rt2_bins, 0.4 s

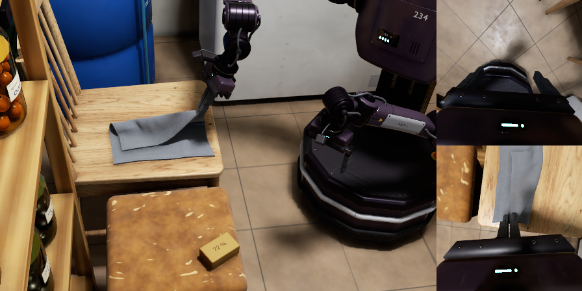R 527 -368 588, 35 -24 -91, -55 -83 0, 2. L 372 -46 462, 0 0 -100, 0 -100 0, 110. Camera 1468 343 1586, -59 -41 -70, -60 80 3

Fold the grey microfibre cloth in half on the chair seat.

0 146 153 92 128 128 128 255 128 128 128 128 128 128 0
